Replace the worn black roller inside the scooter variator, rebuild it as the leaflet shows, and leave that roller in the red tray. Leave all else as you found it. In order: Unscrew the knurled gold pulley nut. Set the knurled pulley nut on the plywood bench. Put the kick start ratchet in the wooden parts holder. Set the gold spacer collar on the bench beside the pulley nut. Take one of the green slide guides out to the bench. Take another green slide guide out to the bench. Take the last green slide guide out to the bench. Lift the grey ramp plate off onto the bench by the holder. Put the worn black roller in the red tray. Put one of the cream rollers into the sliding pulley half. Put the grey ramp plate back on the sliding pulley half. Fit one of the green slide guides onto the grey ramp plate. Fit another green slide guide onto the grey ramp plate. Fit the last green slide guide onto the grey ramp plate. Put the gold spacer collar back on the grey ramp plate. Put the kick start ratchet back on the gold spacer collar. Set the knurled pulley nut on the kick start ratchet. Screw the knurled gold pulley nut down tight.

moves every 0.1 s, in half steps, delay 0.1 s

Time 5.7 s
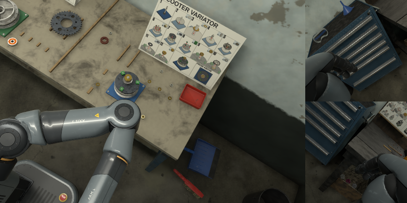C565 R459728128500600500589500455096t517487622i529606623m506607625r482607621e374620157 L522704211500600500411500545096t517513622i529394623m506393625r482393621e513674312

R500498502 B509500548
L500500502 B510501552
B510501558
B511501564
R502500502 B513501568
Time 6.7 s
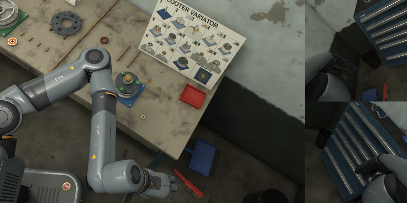C565 R521728166500600500600500499096t517487622i529606623m506607625r482607621e432620154 L540704268500600500400500501096t517513622i529394623m506393625r482393621e488674355

B515501586
B515502586
R498498502 B516502586
B516502585
B515502583
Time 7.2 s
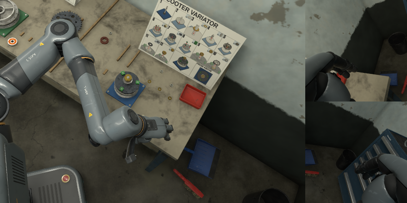C565 R551728207500600500595500530096t517487622i529606623m506607625r482607621e471620167 L537704310500600500405500470096t517513622i529394623m506393625r482393621e461674376

B515502582
L498498500 B514502579
B514502577
B513502573
B513501569
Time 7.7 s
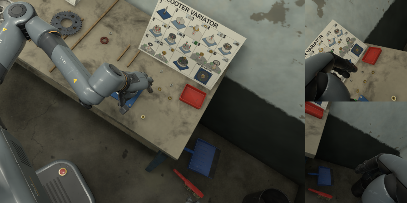C565 R567728254500600500582500558096t517487622i529606623m506607625r482607621e502620191 L522704347500600500418500442096t517513622i529394623m506393625r482393621e429674387

B512501564
R500500498 B511501561
B510501556
B509501551
L500500498 B508501545
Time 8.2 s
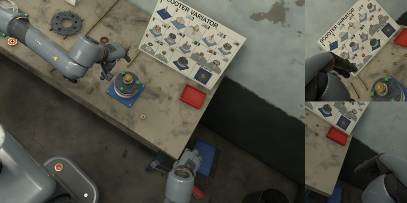C565 R569728292500600500565500576096t517487622i529606623m506607625r482607621e521620216 L503704372500600500435500424096t517513622i529394623m506393625r482393621e403674388

B507501539
R500500498 B505501531
R500500496 B504501525
L500498498 B503501519
B502501513
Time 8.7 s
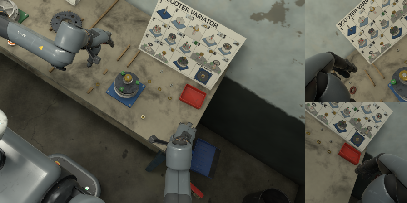C565 R566728313500600500554500584096t517487622i529606623m506607625r482607621e529620232 L490704384500600500446500416096t517513622i529394623m506393625r482393621e389674386

R500500498 L502500498
hold
hold
hold
hold
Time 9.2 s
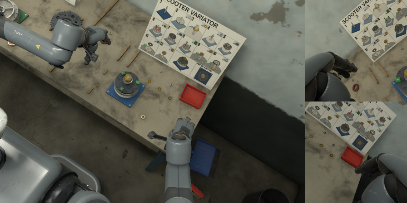C565 R565728316500600500552500585096t517487622i529606623m506607625r482607621e530620234 L488704385500600500448500415096t517513622i529394623m506393625r482393621e387674386

hold
B500500500
Rm500488501r501494501
Rm500457489r503467498
Ri500499500m500441465r505439475
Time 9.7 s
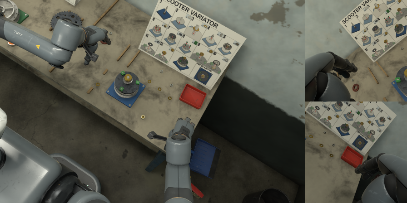C565 R565728316500600500552500585096t517487622i529606623m506605625r482606621e530620234 L488704385500600500448500415096t517513622i529394623m506393625r482393621e387674386

Rm500455456r504445454
Rm500479465r502469451
Rr500491472
Rm500498493r500498491
Rm500499495r500500495
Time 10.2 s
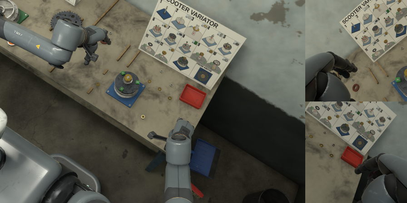C565 R565728316500600500552500585071t517487622i529605624m506544580r487541572e530620234 L487704385500600500448500415096t517513622i529394623m506393625r482393621e387674386

R498500502t500505501i499490501m500500497 L498500502500502500500t500496501i500504501m500505500r500505500
R495500508t500510502i498485502 L496504506500506498500t500490502i499510501m500511500r501511500
R489498515t500510501i499485501 L493508509502510494500t500490501i499511501m500512500r501512500
R484496523t500512500i499487500 L491510513503516492500t500488501i499512500m500512500r501512500
R480494528t500512500i499489500e503498514 L488512519505520490500t500489500i499511500m500512500r501512500
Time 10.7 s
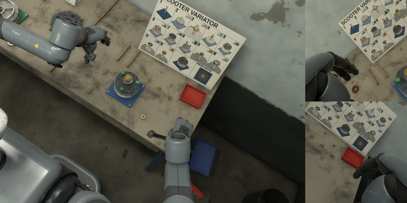C565 R564728318500600500552500585055t517496624i528591625m506544575r487541567e530620235 L487705387502600501444502417084t517504624i528404625m506403625r483403621e384674385

R479494534t500513500i500495500e507502513 L486516523505524488500t500489500i499512500m500512500r501512500
R477496536t500507500i500496500e509502517 L484518523505526488500t500489500i499512500m500512500r501512500
R475496536t500505500e509502519 L484518525505526488500t500489500i499512500m500512500r501512500
R473494536i500497500e509502519 L484518527505526486500t500490500i499512500m500512500r501512500
R475494538t501515499i499485498m500500498r500500498e509504519 L484518525503526486500t500491500i500505500m500505500r500505500
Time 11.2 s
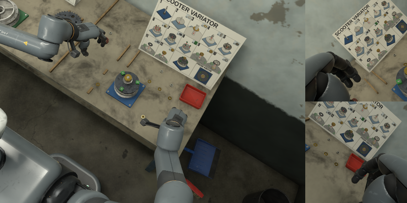C565 R558727327500600500552500585036t517510623i527581625m506544575r487541567e531620241 L484709393512599504428511432050t517488624i526422625m506421625r485421621e369676381

R475494538t500502500i500501500m500500499r500499500e511506519 L484518525503526486500t500496500r500504500
R475496536i500504500m500500501e511508519 L486518525505526488500t500492499i499507499m500504499
R475494536i501508501m500500501r500500501e511508519 L486520525505526488500t499500500i500502500m500502500
R477494538e512508521 L484520525505528488500t500496499i500503499
R477492538e512508521 L484518527505528486500t500499500i500498500m500500501
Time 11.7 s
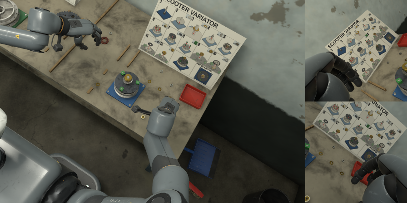C565 R551726337500600500552500585031t517514623i527580625m506544575r487540567e533621246 L480714399524597503415523453031t517478623i525431624m506429624r485429621e357676375

R473494538e512510521 L484518525503526486500t500499500
R473494536e514512521 L484520525503526488500m500501500
R475494538e514514521 L486518527505526488500
R475494538e514516521 L486518529505526488500
R475494536e516518521 L486518527505526488500
